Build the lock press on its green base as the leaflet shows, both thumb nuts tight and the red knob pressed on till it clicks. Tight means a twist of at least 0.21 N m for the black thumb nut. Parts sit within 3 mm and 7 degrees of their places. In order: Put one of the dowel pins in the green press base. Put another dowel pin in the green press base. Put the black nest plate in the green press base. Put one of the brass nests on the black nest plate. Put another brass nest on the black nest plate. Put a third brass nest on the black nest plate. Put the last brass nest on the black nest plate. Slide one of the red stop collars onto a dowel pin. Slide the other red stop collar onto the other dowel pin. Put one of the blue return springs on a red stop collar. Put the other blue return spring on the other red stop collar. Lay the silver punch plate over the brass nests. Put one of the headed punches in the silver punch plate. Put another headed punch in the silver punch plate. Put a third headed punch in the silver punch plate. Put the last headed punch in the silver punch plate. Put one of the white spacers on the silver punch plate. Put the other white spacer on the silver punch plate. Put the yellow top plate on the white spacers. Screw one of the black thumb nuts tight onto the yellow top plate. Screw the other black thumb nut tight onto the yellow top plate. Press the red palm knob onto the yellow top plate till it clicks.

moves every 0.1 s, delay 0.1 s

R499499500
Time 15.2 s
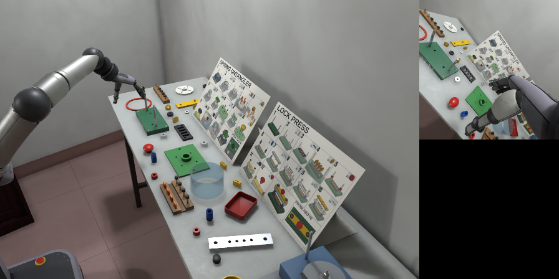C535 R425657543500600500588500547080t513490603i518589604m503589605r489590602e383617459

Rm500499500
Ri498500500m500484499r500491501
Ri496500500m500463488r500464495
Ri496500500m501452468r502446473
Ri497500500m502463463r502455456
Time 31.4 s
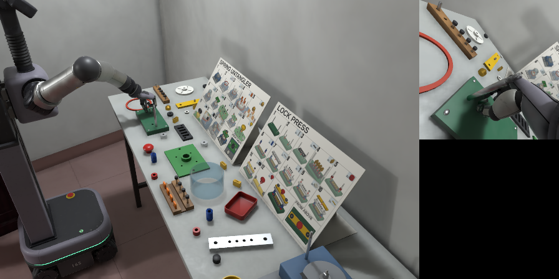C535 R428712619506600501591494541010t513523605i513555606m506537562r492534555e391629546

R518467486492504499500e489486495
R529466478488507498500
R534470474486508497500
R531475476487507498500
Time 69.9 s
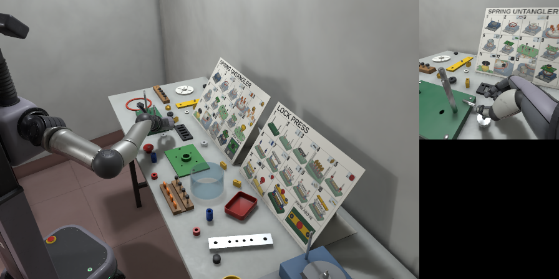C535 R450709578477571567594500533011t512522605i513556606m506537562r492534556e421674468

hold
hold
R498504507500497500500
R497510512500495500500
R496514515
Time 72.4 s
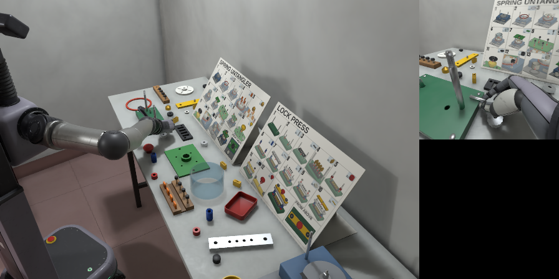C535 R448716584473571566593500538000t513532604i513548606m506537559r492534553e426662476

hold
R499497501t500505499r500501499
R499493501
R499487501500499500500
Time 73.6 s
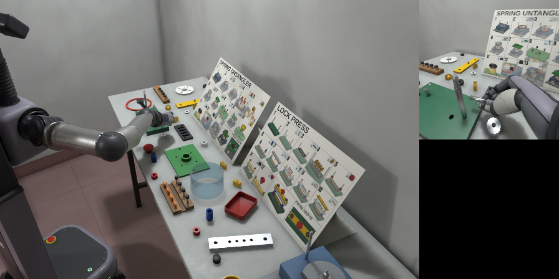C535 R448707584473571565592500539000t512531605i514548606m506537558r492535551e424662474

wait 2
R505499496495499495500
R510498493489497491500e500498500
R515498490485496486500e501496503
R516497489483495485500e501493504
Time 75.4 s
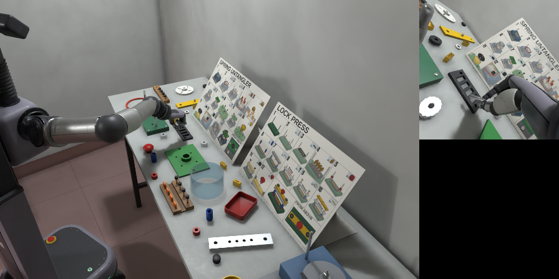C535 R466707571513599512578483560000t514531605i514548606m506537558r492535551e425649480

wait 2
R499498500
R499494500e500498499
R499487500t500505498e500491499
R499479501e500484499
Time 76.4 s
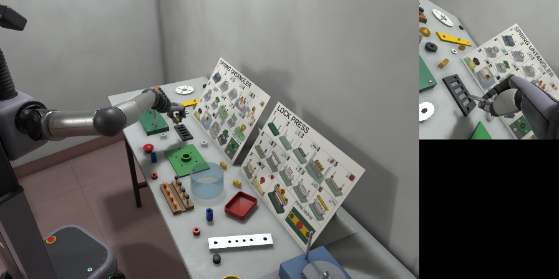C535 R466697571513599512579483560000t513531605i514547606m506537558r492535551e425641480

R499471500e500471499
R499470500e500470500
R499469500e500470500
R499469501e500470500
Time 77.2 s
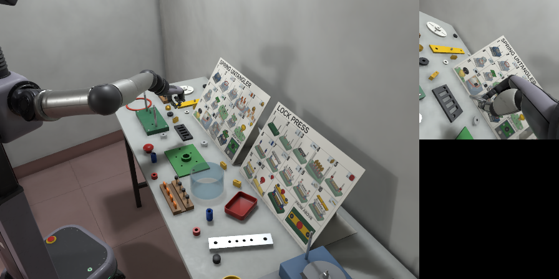C535 R466678571513599512579483560000t513531605i514547606m506537558r492535551e425622480

R499471500e500472499
R499470500e500471500
R499471500e500471500
R499472500e500472500
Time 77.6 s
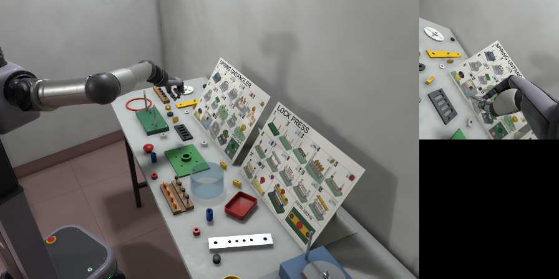C535 R466669571513599512579483559000t513531605i514547606m506537558r492535551e425613480

R499475501e500473500
R499480501e501476501
Rt499505499i501494498e501484501
hold
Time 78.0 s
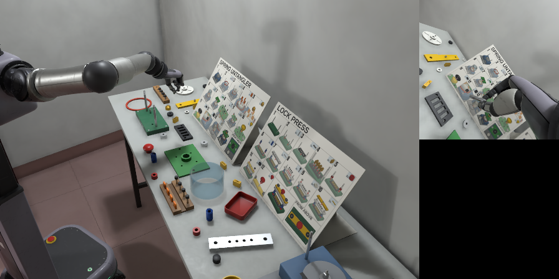C535 R466662571513599512579483560000t513531605i514547606m506537558r492535551e425605480

R499497500
hold
hold
hold
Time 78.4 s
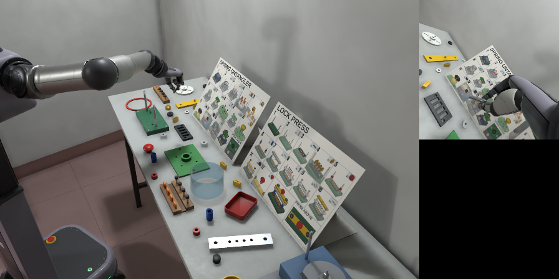C535 R466662571513599512579483559000t512531605i514547606m506537558r492535551e425605480

R489503508495499496500
R479507516490497491500
R470511523486496487500
R465512527484495485500
R464513528483495484500
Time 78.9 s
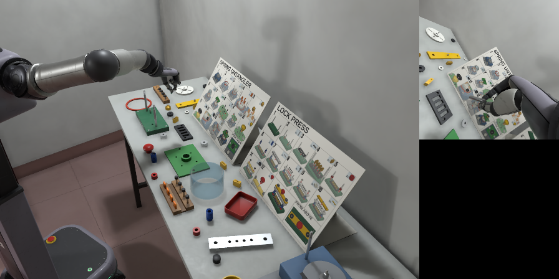C535 R461664575521598502575482563000t512531605i514547606m506537558r492535551e426597491

R463514528482495484500
R463514527482495484500
R463515527482494485500e489489569
R464516526483494485500e486496568
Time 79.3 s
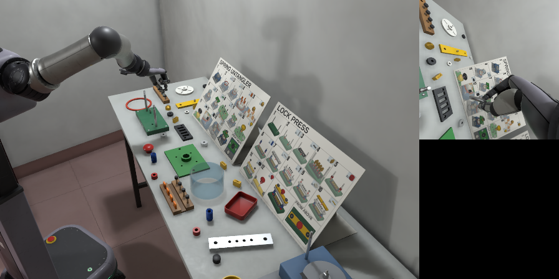C535 R450668583539591485569482571000t512531605i514547606m506537558r492535551e424589513

R466518524483494485500t502505498e484502566
R470521521483495484500
R473525519483495485500
R475535518487496488500
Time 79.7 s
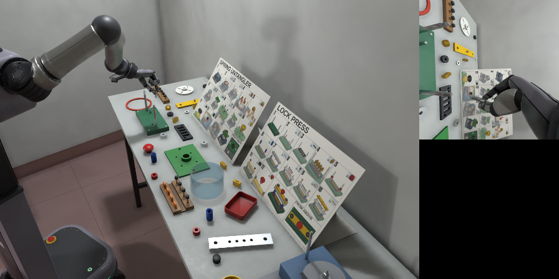C535 R439675591556577470560486578000t513531605i514547606m506537558r492535551e418591534

R477546516492497493500
R483557512
R489563507
R494561502e496549525
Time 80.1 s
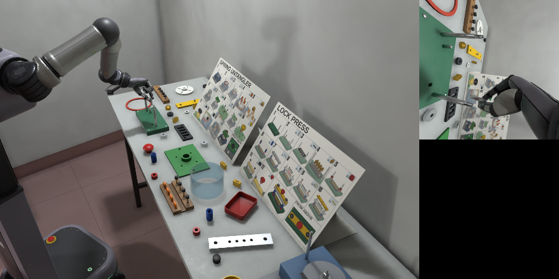C535 R434689595562571466558488581000t513531605i514547606m506537558r492535551e413602549

R497553500e497542517
R498535499e498529510
Re499517505
R499506500
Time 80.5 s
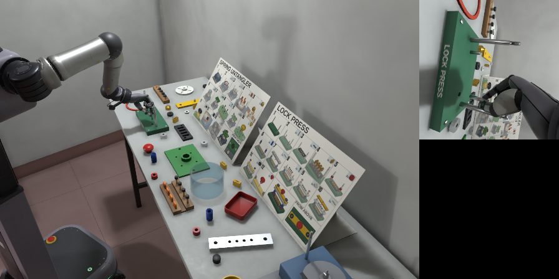C535 R433705595562571466558488581000t513531605i514547606m506537558r492535551e413613553

hold
hold
R499499500
hold
hold
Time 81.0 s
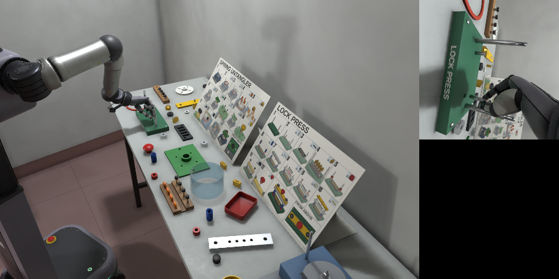C535 R433706595562571467558488581000t513531605i514547606m506537558r492535551e413614553

R499499500500500499500
hold
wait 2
R499500500499500499500
R498503500497501498500
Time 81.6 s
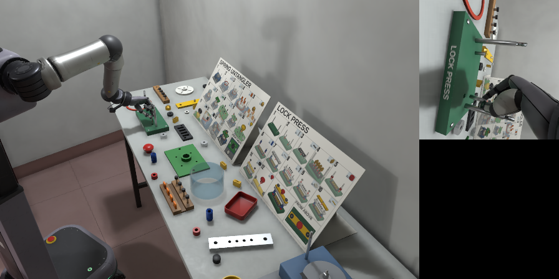C535 R433706595562571466557488581000t513531605i514547606m506537558r492535551e412614553

R498505500496501497500t500505499
R498507500496501497500
R498507500497500497500
R498507500
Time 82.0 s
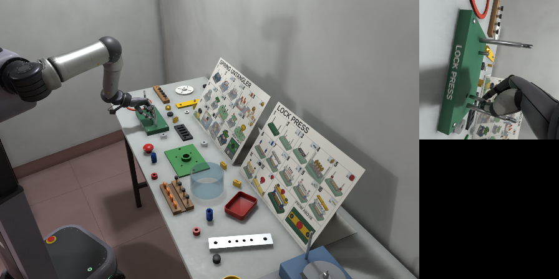C535 R433708595564567463558489581000t513530605i514547606m506537558r492535551e411616556

R499506500499500499500
R499506500
R499506499
R499506500
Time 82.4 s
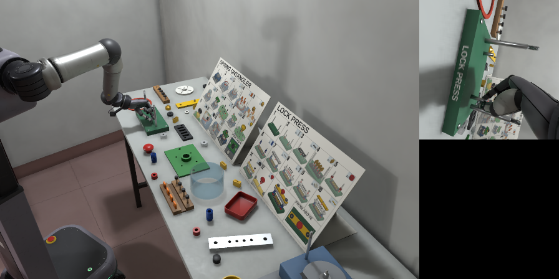C535 R433710595564567462558490581000t513530605i514547606m506537558r492535551e410618556

R499504500
hold
hold
hold
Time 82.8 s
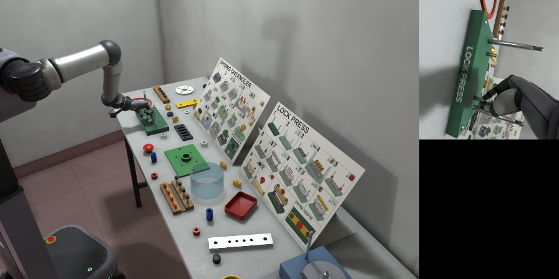C535 R433711595564567463558490581000t513530605i514547606m506537558r492535551e410619557

Ri500496499
Rt500502499i500498499
Rt500499500i500501500
Rt500498500i500502500
Rt500497500i500503500
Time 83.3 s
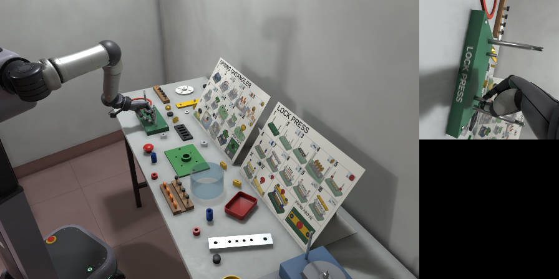C535 R433711595564567463558490581000t513529605i513548606m506537558r492535551e410619557

Rt500496500i500504500
Rt500495500i499506500m500500502r500500502
Rr500499503
Rt500498500r500499503
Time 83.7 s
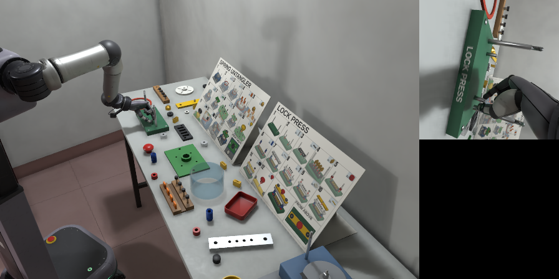C535 R433711595564567463558490581007t513525605i513553606m506537559r492535553e410619557

Rm500500502r500499502
hold
Rm500500502r500500501
hold
R499487500
R499472500
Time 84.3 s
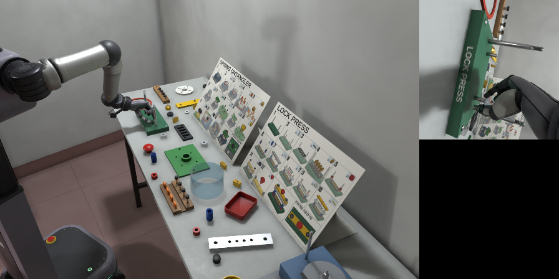C535 R433711595564567463558490581009t513524605i513555606m506537562r492534555e410619557

R499453500
R499440499e507454482
R499432499
R499430499
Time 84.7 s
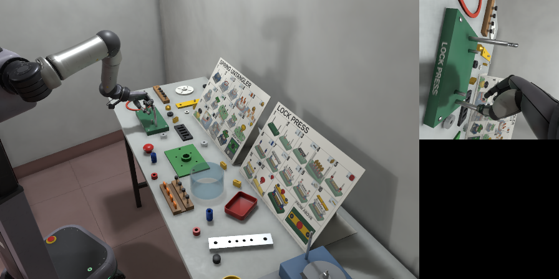C535 R433695595564567463558489581009t513524605i513555606m506537562r492534555e412606552

R504433498501501501500
R511440496502501502500
R517458494505503506500
R520478492509505511500
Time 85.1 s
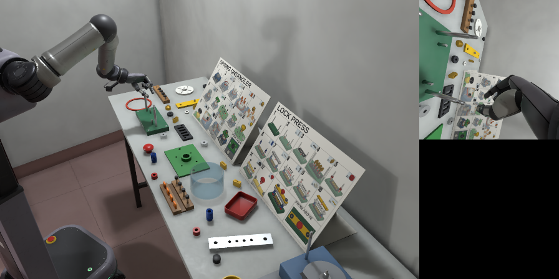C535 R436675594562569464559489580009t513524605i513555606m506537562r492534555e413592542

R523497491513507514500e523501463
R526510490515508516500
R528520489516509517500
R530527488516509517500
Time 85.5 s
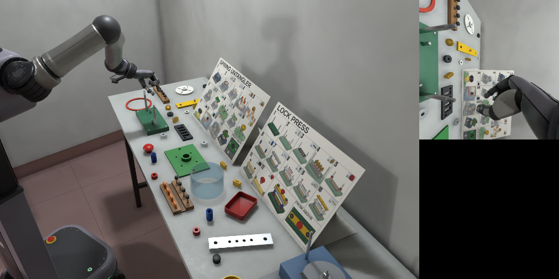C535 R443677591547583470567488573009t513524605i513555606m506537562r492534555e420593531

R531530487515509517500
R532532487515508517500
R532532487516508517500
R532533487516508517500
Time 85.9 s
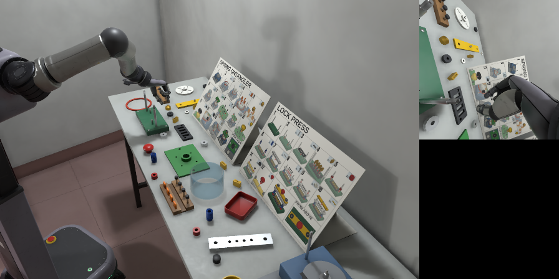C535 R453687588527594482576491565009t513524605i513555606m506537562r492534555e427600521

R532533486516508517500
R532533486516508517500
R532533486516508517500
R532533487516508516500
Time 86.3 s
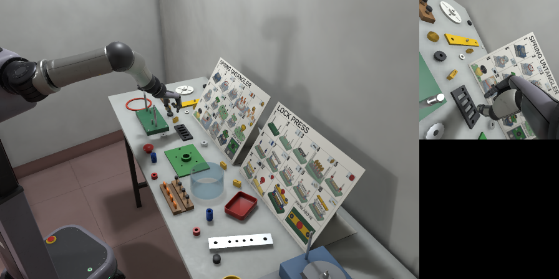C535 R463698584508600497582495556009t513524605i513555606m506537562r492534555e430609514

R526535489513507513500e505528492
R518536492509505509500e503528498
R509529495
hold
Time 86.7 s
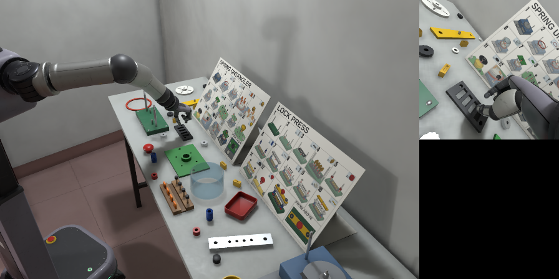C535 R470710582495600508586500551009t513524605i513555606m506537562r492534555e432617513

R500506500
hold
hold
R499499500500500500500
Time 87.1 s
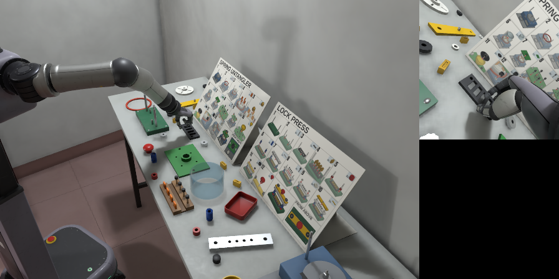C535 R470712582495599509586500551009t513524605i513555606m506537562r492534555e432618513

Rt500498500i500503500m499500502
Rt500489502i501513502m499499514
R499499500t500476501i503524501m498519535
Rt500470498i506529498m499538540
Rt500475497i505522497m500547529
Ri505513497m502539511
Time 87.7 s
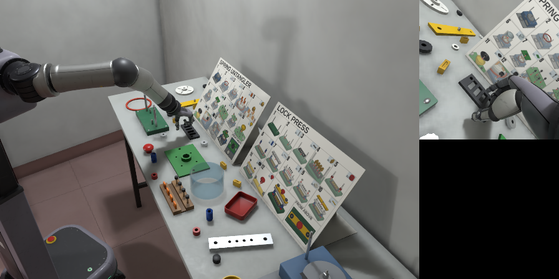C535 R470712582495599509586500551057t513500606i516581606m504559601r492534555e432618513

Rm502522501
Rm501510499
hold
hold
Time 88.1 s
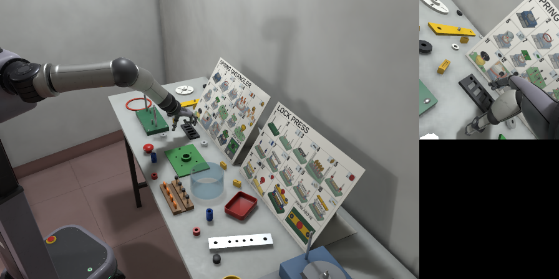C535 R470712582495599509586500551080t513490603i520587605m505589605r492534555e432618513

R497492498
R494484497
R492478495
R492477495
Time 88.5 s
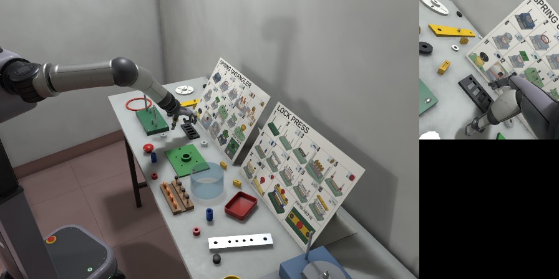C535 R469707581495599509586500551080t513490603i520587605m505589605r492534555e432616511

R494483495
R496490498
hold
hold
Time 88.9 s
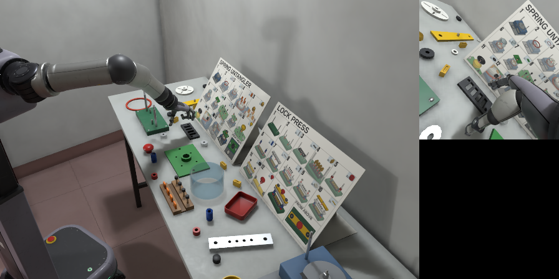C535 R468704580495599509586500551080t513490603i520587605m505589605r492534555e431614508

hold
B504498500
B515493500
B527486500
B532483500
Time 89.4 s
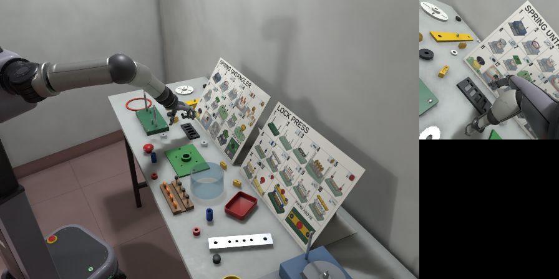C535 R470703581495599509586499551080t513490603i520587605m505589605r492534555e437614511

B527486500
hold
hold
hold
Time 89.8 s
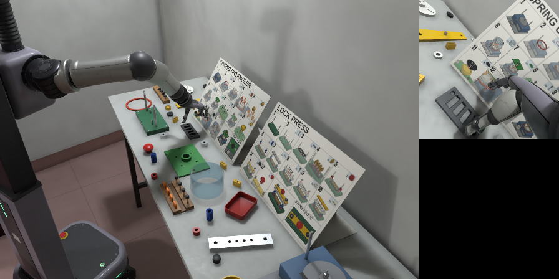C535 R481705587494599509586501551080t513490603i520587605m505589605r492534555e444613514

hold
hold
hold
hold
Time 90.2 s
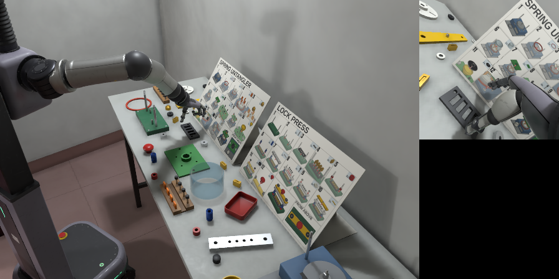C535 R480704586495599509586500551080t513490603i520587605m505589605r492534555e443614514

hold
hold
hold
R499500500t500502500i500499500m500499500
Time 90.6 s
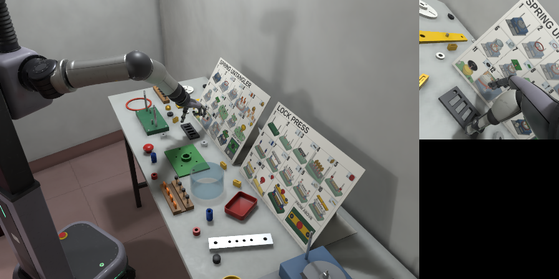C535 R480704586495599509586500551080t513490603i520587605m505589605r492534555e444614514

R495505497t500509501i500491500m500490500
R491511494i500489500m500487500
R490518493t500508500m500488500
R493521495t500506500i500498499m500495500
